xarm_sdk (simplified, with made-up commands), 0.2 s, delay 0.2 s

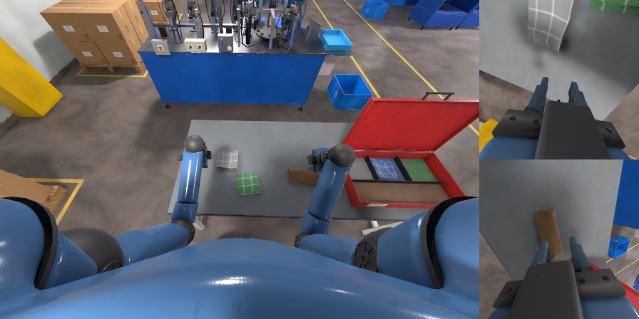R 477 -331 1033, 41 0 -91, 91 0 41, 42. L 530 180 961, 25 3 -97, -97 -7 -25, 43. Base. Head 0 58. Camera 99 0 1671, 53 0 -85, 0 -100 0
right.set_servo_cartesian([477.5, -330.9, 1032.6, 155.5, -0.1, 90.2])
right.set_gripper_position(378)
left.set_servo_cartesian([529.8, 179.6, 961.0, -165.7, 0.7, -85.9])
left.set_gripper_position(389)
base.move(0.0, 0.0, 0.0)
head.move(-0.1, 58.0)

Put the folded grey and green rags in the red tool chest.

right.set_servo_cartesian([463.6, -268.1, 1007.5, 158.7, 0.5, 91.0])
left.set_servo_cartesian([538.5, 156.1, 947.9, -167.1, 0.5, -88.0])
base.move(0.0, -0.2, 0.0)
